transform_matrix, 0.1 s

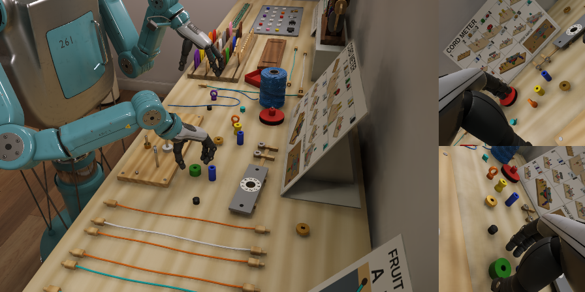R 508 -110 39, 0 0 -100, 70 71 0, 47, tips 15 16 124, 22 77 125, 4 78 125. L 437 142 181, 0 0 -100, -100 0 0, 96, tips 15 12 123, 21 -106 124, 4 -106 125. Base. Camera 814 -808 643, -26 77 -59, 95 31 -1
right matrix: -0.715 0.699 0.004 0.508 0.699 0.715 0.002 -0.110 -0.001 0.004 -1.000 0.039; gripper: 0.047; thumb: 0.015 0.016 0.124; index: 0.022 0.077 0.125; middle: 0.004 0.078 0.125
left matrix: 0.000 -1.000 0.000 0.437 -1.000 0.000 0.000 0.142 0.000 0.000 -1.000 0.181; gripper: 0.096; thumb: 0.015 0.012 0.123; index: 0.021 -0.106 0.124; middle: 0.004 -0.106 0.125
base: 0.000 0.000 0.000

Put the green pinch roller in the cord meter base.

right matrix: -0.715 0.699 0.005 0.508 0.699 0.715 0.003 -0.110 -0.002 0.005 -1.000 0.031; thumb: 0.015 0.015 0.124; middle: 0.004 0.077 0.125
